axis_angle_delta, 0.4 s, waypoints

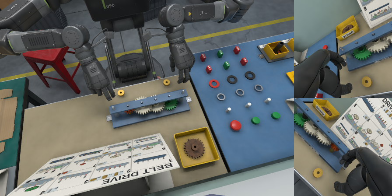R 466 -124 84, 4 1 -100, 97 23 4, 46, tips 15 16 124, 24 78 125, 6 77 125, -10 40 66, -21 39 59. L 465 162 79, 4 -1 -100, -97 -22 -4, 46, tips 15 -17 124, 24 -78 125, 6 -77 125, -10 -40 66, -21 -39 59. Base. Camera 838 -23 673, -45 6 -89, 23 97 -5

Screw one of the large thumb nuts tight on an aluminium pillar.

right position: -1.6 4.1 -3.4; rotation: -0.07 0.28 0.96 7.7; gripper: 4.6; thumb: 0.0 0.1 0.0; index: 0.0 0.0 0.0; middle: 0.0 -0.1 0.0; ring: 0.0 0.0 0.0; little: -0.1 0.0 -0.1
left position: -1.4 -3.9 -3.2; rotation: 0.02 0.27 0.96 7.2; gripper: 4.6; thumb: 0.0 -0.1 0.0; index: 0.0 0.1 0.0; middle: 0.0 0.1 0.0; ring: 0.0 0.0 0.0; little: 0.0 0.0 0.0
base: 0.0 0.0 0.0
